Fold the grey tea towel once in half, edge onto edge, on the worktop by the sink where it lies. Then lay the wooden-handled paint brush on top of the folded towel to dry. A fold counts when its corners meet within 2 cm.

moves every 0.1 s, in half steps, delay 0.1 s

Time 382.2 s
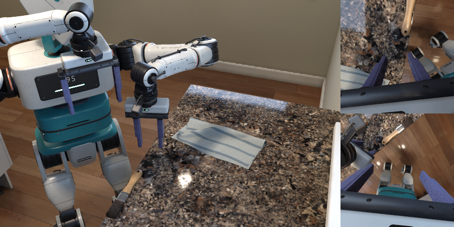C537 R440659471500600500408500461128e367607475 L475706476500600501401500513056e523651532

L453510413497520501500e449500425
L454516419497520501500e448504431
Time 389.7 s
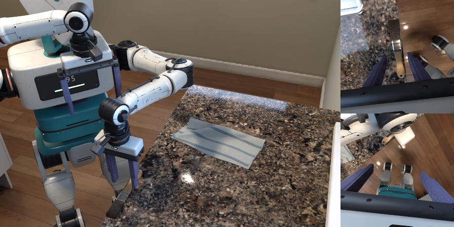C537 R440659471500600500408500461128e367607475 L458712445500600501407500537056e502655504

hold
hold
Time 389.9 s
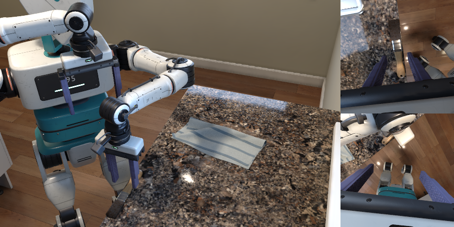C537 R440659471500600500408500461128e366607475 L458712445500600500407500537056e502655505

L500528500
L499554502
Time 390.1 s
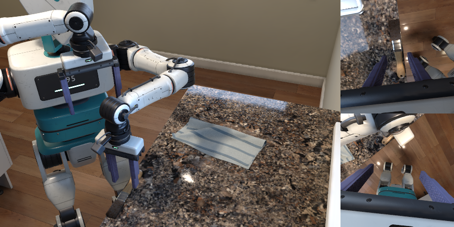C537 R440659471500600500408500461128e366607475 L458713445500600500407500537056e503655505

L501556503
L502542501e505514503
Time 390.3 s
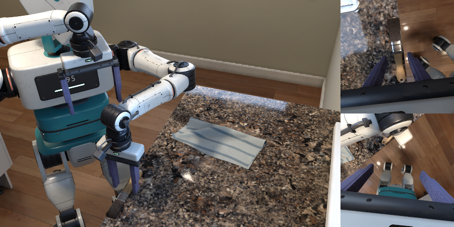C537 R440659471500600500408500461128e366607475 L458720445500600500407500537056e503658505

L500524500
L500506500
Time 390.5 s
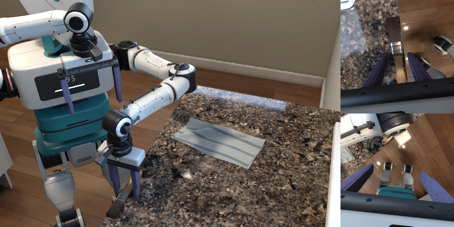C537 R440659471500600500408500461128e366607475 L458724445500600500407500537056e504660505

hold
L500498500500500500460
L500500500500500500460
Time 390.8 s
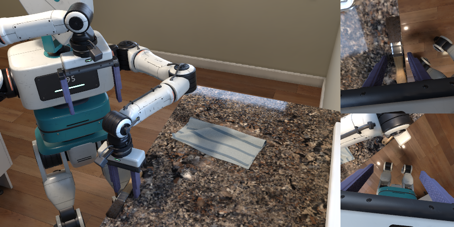C537 R440659471500600500408500461128e366607475 L458724445500600500407500537056e504660505

L500500500500500500460
L500500500500500500460
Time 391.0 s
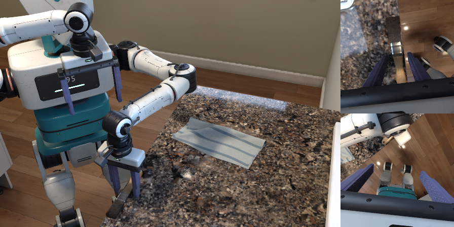C537 R440659471500600500408500461128e367607475 L458724445500600500407500537053e504660505

L500500500500500500469
hold
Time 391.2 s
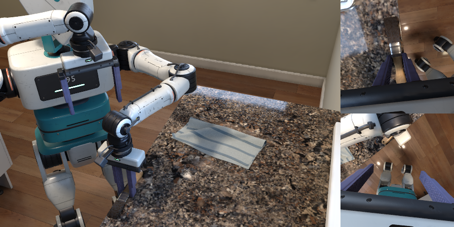C537 R440659471500600500408500461128e367607475 L458724445500600500407500537029e504660505

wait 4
L510462507
L520430514500498500500
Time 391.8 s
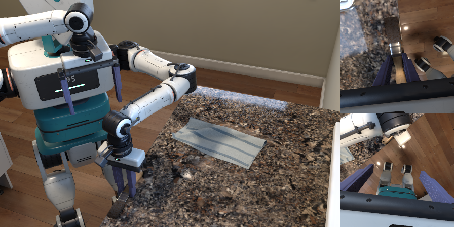C537 R440659471500600500408500461128e367607475 L458724445500600500407500537028e504660505

L535436523500488500500
L546460533500476500500
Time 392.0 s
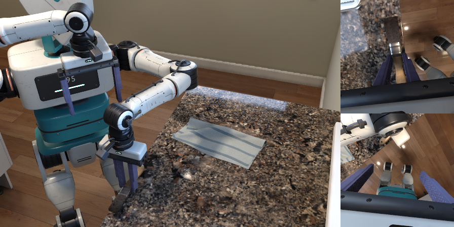C537 R440659471500600500408500461128e367607475 L461716446500600500407500537028e505657507

L556476540502468501500e540484546
L563482545502468501500
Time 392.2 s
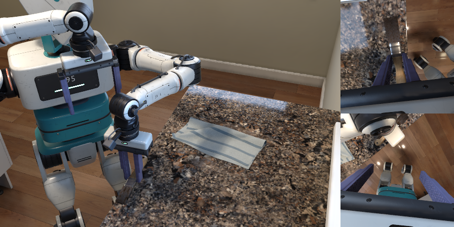C537 R440659471500600500408500461128e366607475 L465712450500600499404500529028e509655511

L568486548501470498500
L572488549501470498500
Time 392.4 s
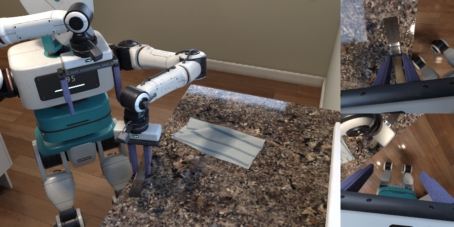C537 R440659471500600500408500461128e366607475 L472710455500600500401500516028e514654517

L574490553502470501500
L578492555502470501500
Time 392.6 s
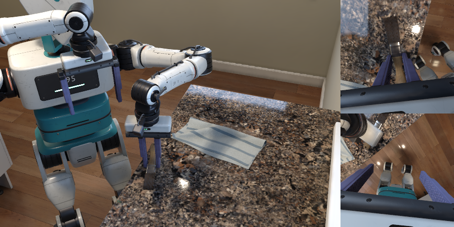C537 R440659471500600500408500461128e366607475 L480708460500600499400500505028e519654524

L580496556502466501500e534500574
L580498556501466498500
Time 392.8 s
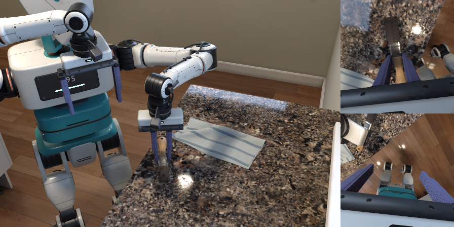C537 R440659471500600500408500461128e366607475 L489707466500600499400500494028e524655532

L580500556501466498500
L580504556500468500500
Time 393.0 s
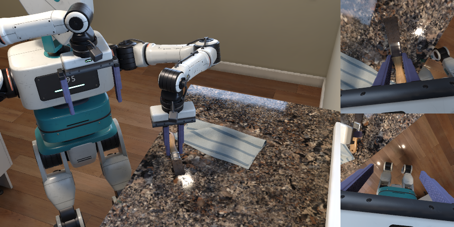C537 R440659471500600500408500461128e366607475 L497707473500600499402500480028e527655540

L576506554502470501500
L573508552503472499500
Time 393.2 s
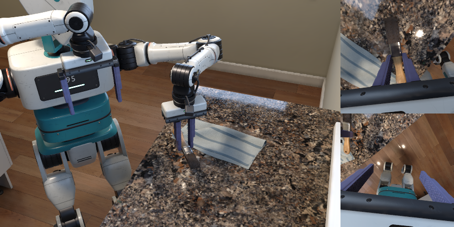C537 R440659471500600500408500461128e366607475 L506708479500600499405500468028e529657549

L568510548501474498500
L565512544500474500500
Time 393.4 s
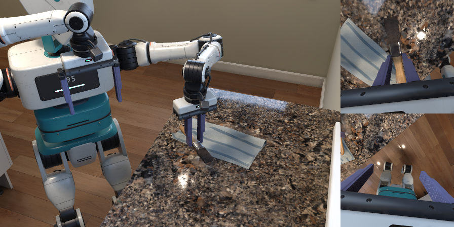C537 R440659471500600500408500461128e366607475 L514708485500600500409500458028e531659556

L562514543500472500500
L558518541501472498500
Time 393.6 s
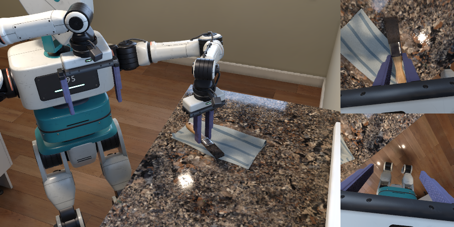C537 R440659471500600500408500461128e366607475 L521710490499600500414499449028e531661562

L552522536501472498500
L544528530500474500500
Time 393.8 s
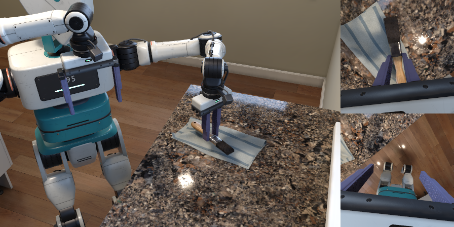C537 R440659471500600500408500461128e366607475 L528712494500600500420500440028e532662567

L530534521500484500500
L516538512e498502519
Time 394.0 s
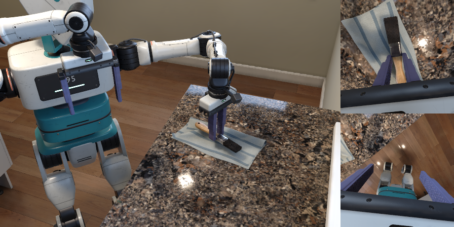C537 R440659471500600500408500461128e366607475 L533715497500600500427500432028e531664571

L508536506
L505528503
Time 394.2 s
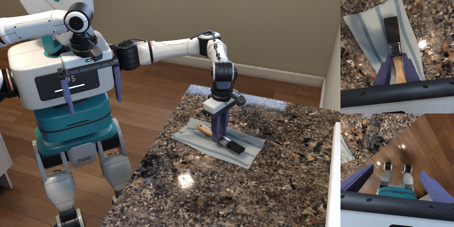C537 R440659471500600500408500461128e366607475 L535719499500600500428500430028e531664573

L504516502
L500504500
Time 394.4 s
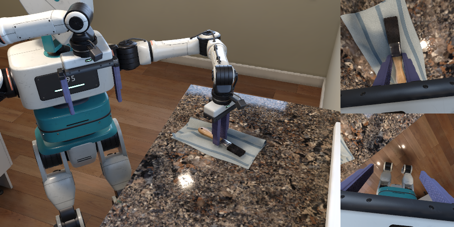C537 R440659471500600500408500461128e366607475 L535722499500600500428500431028e531665574

hold
hold
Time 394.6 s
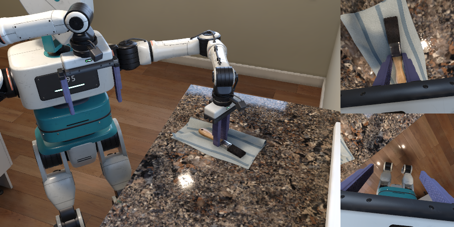C537 R440659471500600500408500461128e366607475 L535723499500600500428500431028e531665574

hold
L500500500500500500524
hold
